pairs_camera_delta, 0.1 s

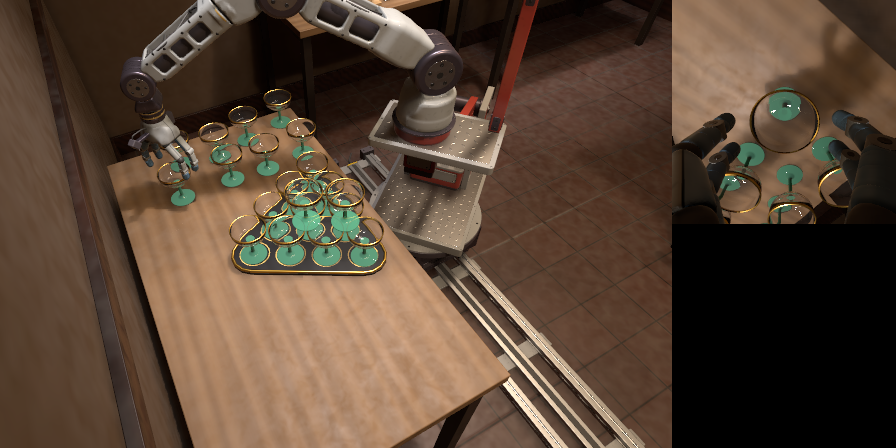R -437 -159 1232, 3 67 74, -90 -31 31, 103, tips 19 -60 147, 18 59 147, -18 60 147, -18 -60 147. Base. Camera 927, -2 -67 -75

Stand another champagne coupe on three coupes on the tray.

position x=+0 y=+3 z=+3 grip=+1 thumb thumb_x=+0 thumb_y=+0 thumb_z=+0 index index_x=+0 index_y=+0 index_z=+0 middle middle_x=+0 middle_y=+0 middle_z=+0 ring ring_x=+0 ring_y=+0 ring_z=+0
